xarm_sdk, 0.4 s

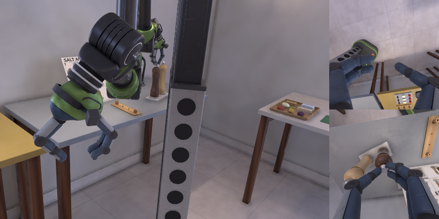R 9 -783 252, 1 2 -100, 68 73 2, 11, tips 0 -15 145, 12 14 147, -12 14 147. L 119 552 313, 0 0 -100, 87 50 0, 42, tips 0 30 129, 12 -29 131, -12 -29 131. Base. Camera -26 1031 605, -2 -94 -35, -100 -1 9
right.set_servo_cartesian([9.0, -783.4, 251.9, 178.8, -0.6, 137.0])
right.set_gripper_position(77)
right.move_thumb(0.0, -14.6, 145.1)
right.move_index(11.5, 13.9, 147.0)
right.move_middle(-11.5, 13.9, 146.8)
left.set_servo_cartesian([118.9, 551.8, 312.8, -179.9, 0.1, 119.8])
left.set_gripper_position(280)
left.move_thumb(0.0, 30.1, 129.4)
left.move_index(11.5, -28.7, 130.8)
left.move_middle(-11.5, -28.6, 130.7)
base.move(0.0, 0.0, 0.0)

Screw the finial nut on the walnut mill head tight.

right.set_servo_cartesian([7.8, -784.6, 246.8, 179.7, -0.2, 150.1])
right.move_index(11.5, 13.6, 147.1)
right.move_middle(-11.5, 14.1, 146.8)
left.set_servo_cartesian([118.5, 551.7, 312.7, -180.0, 0.1, 119.8])
left.set_gripper_position(281)
left.move_thumb(0.0, 30.1, 129.3)
left.move_index(11.5, -28.5, 130.8)
left.move_middle(-11.5, -28.3, 130.7)
base.move(-0.1, -0.2, 0.0)
